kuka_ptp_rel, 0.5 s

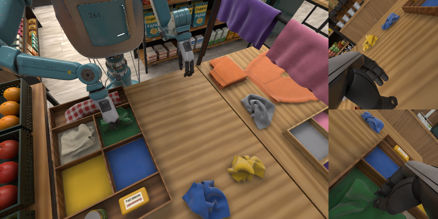R joints 81 31 -96 97 34 -67 81, 561 -113 818, 0 0 -100, 100 0 0, 0, tips 14 36 125, 21 48 125, 2 47 125. L joints 11 17 0 134 14 -95 12, 442 265 871, 5 0 -100, -100 0 -5, 36, tips 15 -21 124, 21 -72 125, 4 -72 125. Torso joints 275. Base. Camera 889 -71 1379, -47 26 -85, 42 91 4

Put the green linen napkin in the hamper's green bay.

R: PTP_REL {A1 -0.71, A2 -1.42, A3 0.06, A4 -3.59, A5 -0.05, A6 1.89, A7 -1.07}
R: GRIP(0.4)
L: GRIP(35.7)
